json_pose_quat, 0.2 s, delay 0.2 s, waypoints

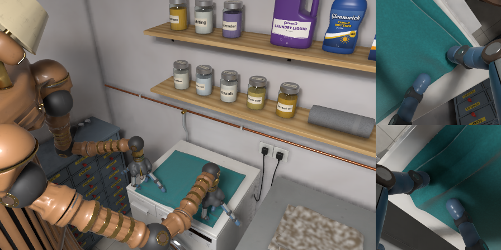R 692 32 878, 0 0 -100, 67 74 0, 40, tips 0 -30 179, 146 0 157, 0 29 178, -146 0 158. L 369 318 879, 0 0 -100, -66 -75 0, 40, tips 0 30 179, 145 0 158, 0 -30 179, -146 0 158. Camera 445 -861 2014, 14 83 -55, 98 -19 -3
{"right": {"position": [0.692, 0.032, 0.878], "rotation": [0.000, 0.358, 0.934, 0.000], "gripper": 0.040, "thumb": [0.000, -0.030, 0.179], "index": [0.146, 0.000, 0.157], "middle": [0.000, 0.029, 0.178], "ring": [-0.146, 0.000, 0.158]}, "left": {"position": [0.369, 0.318, 0.879], "rotation": [0.001, 0.935, -0.354, -0.001], "gripper": 0.040, "thumb": [0.000, 0.030, 0.179], "index": [0.145, 0.000, 0.158], "middle": [0.000, -0.030, 0.179], "ring": [-0.146, 0.000, 0.158]}}

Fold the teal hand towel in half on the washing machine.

{"right": {"position": [0.691, 0.031, 0.874], "rotation": [0.002, 0.362, 0.932, 0.001], "gripper": 0.045, "thumb": [0.000, -0.033, 0.180], "middle": [0.000, 0.033, 0.179]}, "left": {"position": [0.368, 0.318, 0.875], "rotation": [0.000, 0.933, -0.359, -0.004], "gripper": 0.044, "thumb": [0.000, 0.033, 0.179], "index": [0.146, 0.000, 0.157], "middle": [0.000, -0.033, 0.179], "ring": [-0.146, 0.000, 0.157]}}
